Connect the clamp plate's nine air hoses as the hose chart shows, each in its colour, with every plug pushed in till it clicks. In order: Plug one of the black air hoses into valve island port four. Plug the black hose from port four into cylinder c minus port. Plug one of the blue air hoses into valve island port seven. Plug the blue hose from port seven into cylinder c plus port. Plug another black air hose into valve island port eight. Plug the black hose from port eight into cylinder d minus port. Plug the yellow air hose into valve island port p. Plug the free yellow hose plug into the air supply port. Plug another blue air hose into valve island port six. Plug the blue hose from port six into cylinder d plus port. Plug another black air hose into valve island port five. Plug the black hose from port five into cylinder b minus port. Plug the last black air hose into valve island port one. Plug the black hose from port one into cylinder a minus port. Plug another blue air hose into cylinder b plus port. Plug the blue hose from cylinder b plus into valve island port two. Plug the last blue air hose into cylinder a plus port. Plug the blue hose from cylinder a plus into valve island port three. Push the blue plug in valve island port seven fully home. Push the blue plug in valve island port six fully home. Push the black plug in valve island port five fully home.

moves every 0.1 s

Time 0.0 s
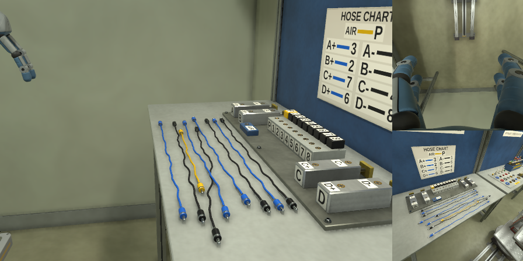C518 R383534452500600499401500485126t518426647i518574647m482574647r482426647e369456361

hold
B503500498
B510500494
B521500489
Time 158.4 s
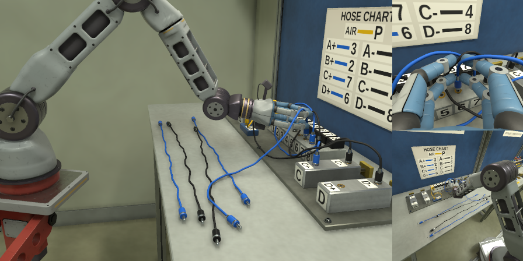C518 R575570489598513486486498401006t518492647i518514647m482510647r482489647e458486485

Rt500505500i500495500
Rt500506499i500494499m500500499r500500499
Rt500506499i500492499
Rt500506500
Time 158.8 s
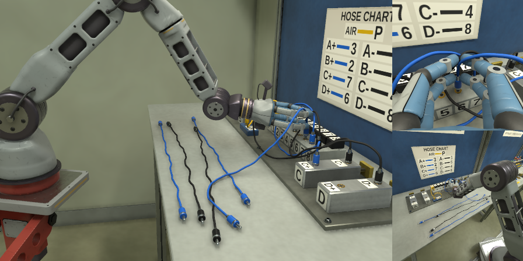C518 R575570489598513486486498401002t518495647i518513648m482511647r482489647e458486485

Rt500502499i500495498m500498499r500502499
Rt500507497i500487495m500490497r500510497
Rt500510494i500483492m500487495r500513495
Rt500510495i500484493
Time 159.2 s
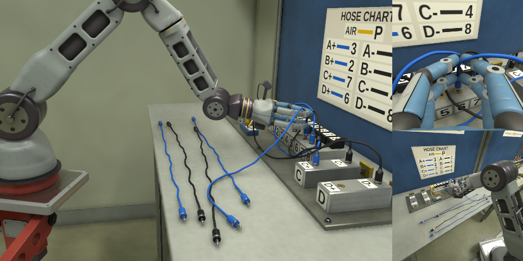C518 R575570489598513486486498401000t518496647i518512648m482509646r482491646e458486485

Rt500508496i500487494m500491496r500509496
hold
hold
hold
R501501500
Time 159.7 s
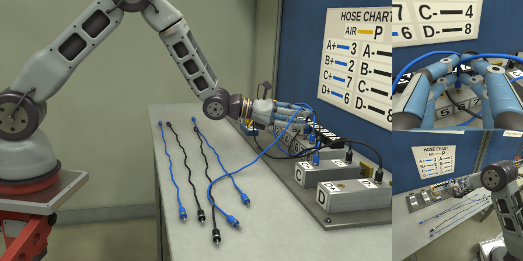C518 R575570489598513486486498401000t518496647i518512648m482509646r482491646e458486485

R501502500
R501503500
R500504500
R500505500
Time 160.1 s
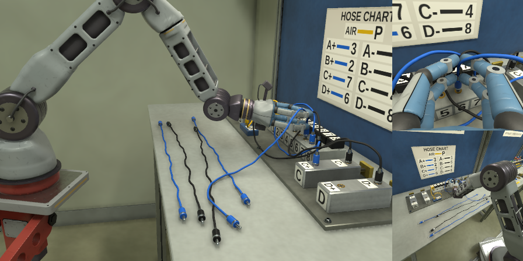C518 R575571489598513486486498401000t518496647i518512648m482509646r482491646e459487486

R500505500
R500504500
R500503500
hold
hold
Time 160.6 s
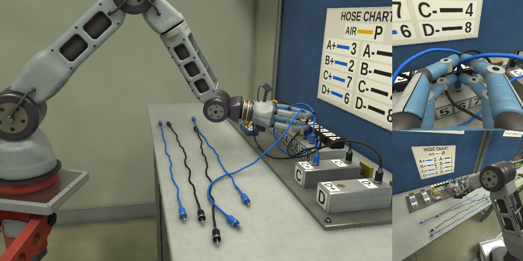C518 R575571488598513486486498401000t518496647i518512648m482509646r482491646e459487486

R500504500
R500506500
R500508500
R500510500
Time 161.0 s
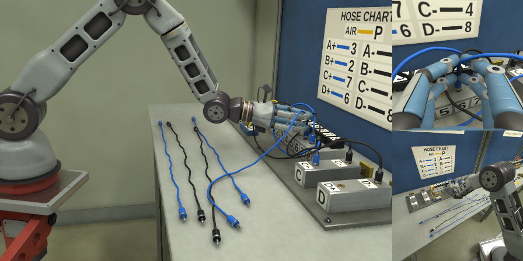C518 R575572488598512486486498401000t518496647i518512648m482509646r482491646e460488486

R500511500r500509497
R499512500t500508496i500486494m500490496r500510496
R499510500t500508497i500487495m500491497r500509497
Rt500509496i500486494m500489496r500511496
